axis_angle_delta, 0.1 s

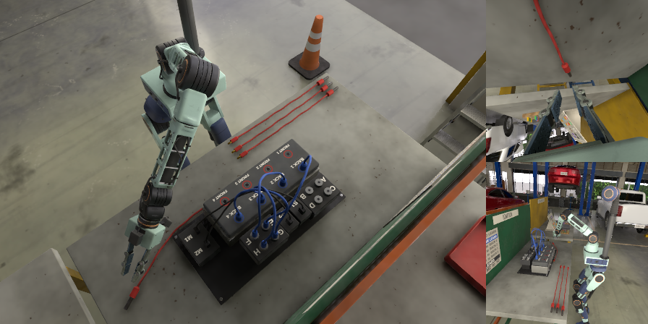R 497 -520 121, 26 -69 -68, 93 36 -1, 29. Base. Camera 881 -370 1161, -39 31 -87, 63 78 -1

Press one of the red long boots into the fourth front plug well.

position: 1.4 -2.2 -2.7; rotation: -0.51 -0.33 0.79 5.9
base: 0.0 0.0 0.0
